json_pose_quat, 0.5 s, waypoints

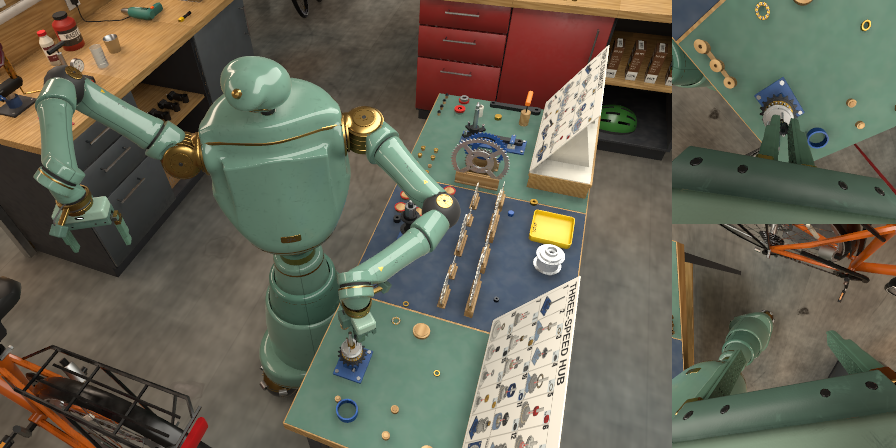R 306 -420 1269, 0 0 -100, 0 -100 0, 110. L 483 147 993, 0 0 -100, 96 27 0, 12. Base. Camera 1167 89 2143, -68 3 -73, 13 99 -8
{"right": {"position": [0.306, -0.420, 1.269], "rotation": [0.000, -1.000, -0.001, -0.002], "gripper": 0.110}, "left": {"position": [0.483, 0.147, 0.993], "rotation": [0.000, 0.604, 0.797, -0.002], "gripper": 0.012}, "base": [0.000, 0.000, 0.000]}

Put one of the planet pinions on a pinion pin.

{"right": {"rotation": [0.000, -1.000, -0.002, 0.000]}, "left": {"position": [0.482, 0.147, 0.971], "gripper": 0.007}, "base": [0.000, 0.000, -0.001]}
